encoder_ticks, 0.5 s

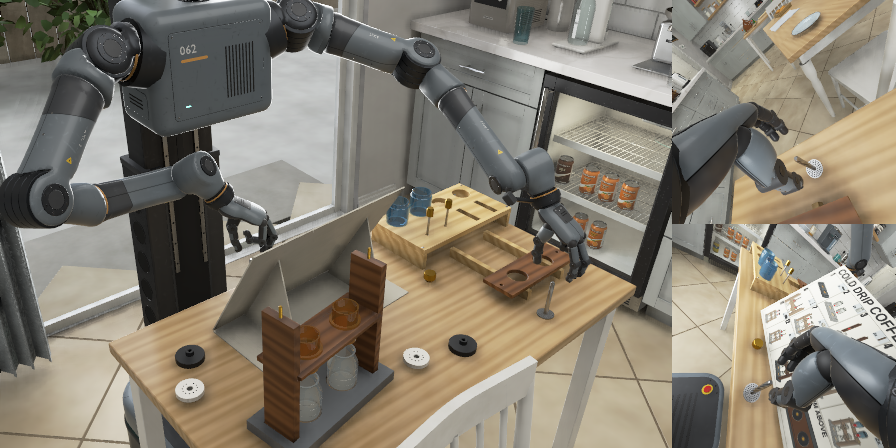R joints 35 51 -111 136 -19 -58 68, 200 11 129, 0 0 -100, 55 83 0, 37, tips 17 20 124, 26 74 125, 6 74 124, -13 40 67. L joints 49 61 -75 60 73 -25 26, 682 473 133, 0 0 -100, -100 -8 0, 65, tips 16 -6 124, 27 -88 125, 6 -88 125, -13 -40 66. Torso joints 735. Base. Camera 1259 -703 937, -64 58 -51, 66 75 3
2442,2628,784,3593,1828,1387,2820,37,17,20,124,26,74,125,6,74,124,-13,40,67,2609,2746,1193,2736,2877,1766,2345,65,16,-6,124,27,-88,125,6,-88,125,-13,-40,66,735,0,0,2048

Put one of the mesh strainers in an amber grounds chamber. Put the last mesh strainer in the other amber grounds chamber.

2436,2626,784,3582,1823,1395,2822,34,17,23,124,26,73,125,6,73,124,-13,40,67,2608,2730,1194,2710,2891,1771,2325,56,16,-12,124,26,-80,125,6,-81,124,-13,-41,66,735,0,0,2048
